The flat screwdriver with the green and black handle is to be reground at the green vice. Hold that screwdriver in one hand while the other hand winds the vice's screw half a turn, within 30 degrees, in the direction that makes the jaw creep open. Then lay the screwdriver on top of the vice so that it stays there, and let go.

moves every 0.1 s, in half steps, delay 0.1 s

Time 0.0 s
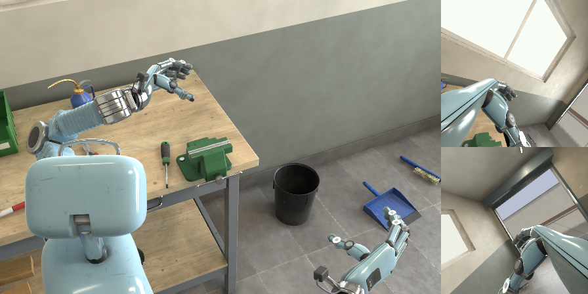C541 R575704410475525593592476531108t516523626i525655627m507655627r489656622l472656603e519758315 L476674507592537512512501401108t516477626i525345627m507345627r489344622l472344603e384705483

hold
Rt507504501i500504499m500501500
Rt536527500i501518492m500513499r500505499
Rt559558483i502532480m499537490r498520493l496505495
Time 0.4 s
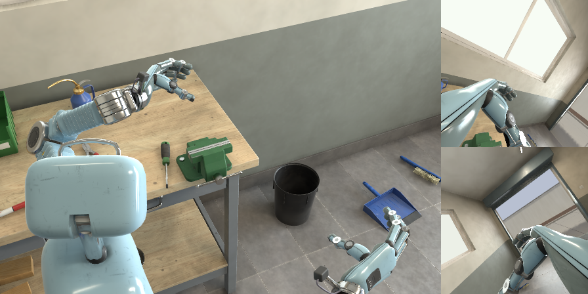C541 R575704410475525593592476531108t516523626i525655627m507655627r489656622l472656603e519758315 L476674507592537512512501401108t516477626i525345627m507345627r489344622l472344603e384705483

Rt553582457i503538468m498545482r495533484l491510489
Rt513586439i503529469m498544468r493537476l486517478
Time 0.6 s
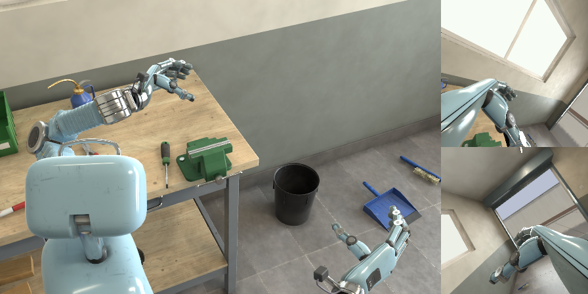C541 R575704410475525593592476531108t554549626i526674619m506672626r488664621l471657602e519758315 L476674507592537512512501401108t516477626i525345627m507345627r489344622l472344603e384705483

Rt485561452m499525476r494528475l487516477
Rt477531475i501506491m500510488r497511487l493508489
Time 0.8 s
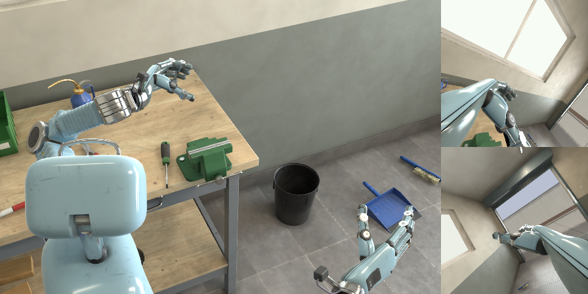C541 R575704410475525593592476531078t584607587i528698596m505705608r484691607l464664595e519758315 L476674507592537512512501401108t516477626i525345627m507345627r489344622l472344603e384705483

Rt484511494i501500501m500498502r499504493l497503496
Rt492500506i502494510m500465531r501487514l499499501
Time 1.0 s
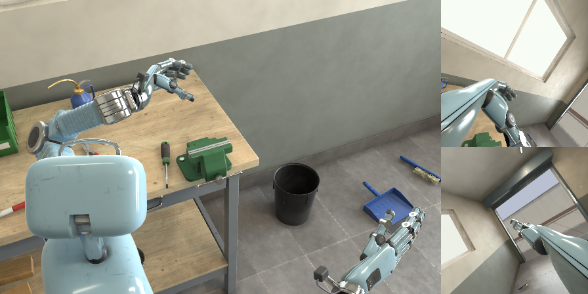C541 R575704410475525593592476531057t566636564i529703588m505716595r481703593l458672584e519758315 L476674507592537512512501401108t516477626i525345627m507345627r489344622l472344603e384705483

Rt491492515i502480526m500392536r504428540l503469525
Rt485486519i503475529m501359484r508370512l515414523
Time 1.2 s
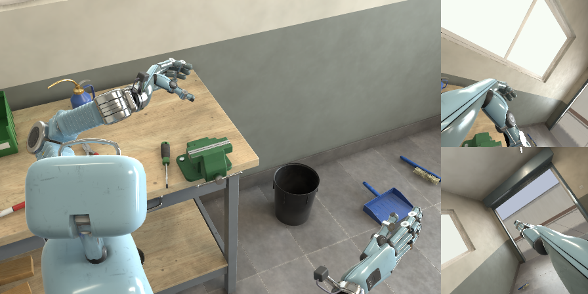C541 R575704410475525593592476531053t561638563i529703589m505712600r481703593l457671585e519758315 L476674507592537512512501401108t516477626i525345627m507345627r489344622l472344603e384705483

Rt478484516i501472526m501393440r508378454l521393480
Rt483490508r504433433l514425446
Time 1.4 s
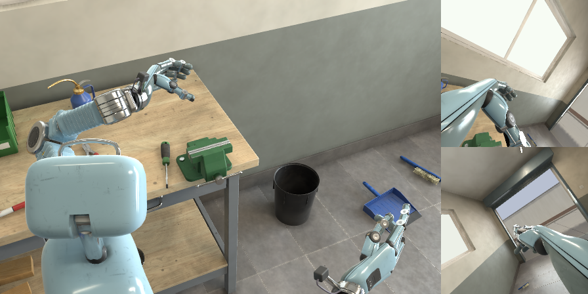C541 R575704410474525593592476532000t553631577i532686612m505604630r486625631l465633613e519758315 L476674507592537512512501401108t516477626i525345627m507345627r489344622l472344603e384705483

Rt490494503i500490507m500494475l508474455
Rt497497501m500500492l503498480
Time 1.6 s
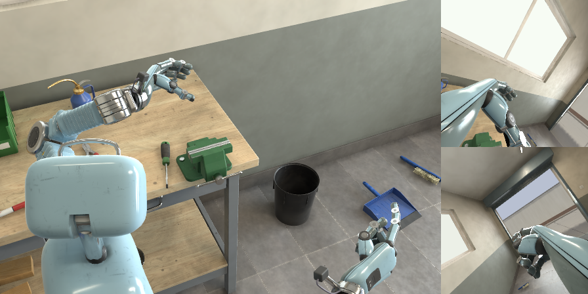C541 R575704410474525593592476532000t538622585i532670625m506563576r490559576l476559578e519758315 L476674507592537512512501401108t516477626i525345627m507345627r489344622l472344603e384705483

Rt498498500r500500497 Lt500499500i500501500m500501500r500501500l500501501
R495506512500498500500t499499501r500500498l501500495 L499506507503504505500t500492502i500512500m500512500r500512500l500507503
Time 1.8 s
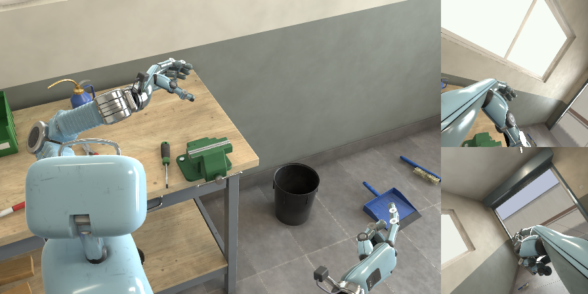C541 R575704410475525593592476531000t535621585i532668626m506562572r490558565l478557562e519758315 L476674507592537512512501401108t516477626i525345627m507345627r489344622l472344603e384705483

R491514529497494500500 L500514518511510515500t500490502i500512500l500509503
R486522545494492501500 L501522530516514521500t500490500i500512500m500512500r500512500l500511501
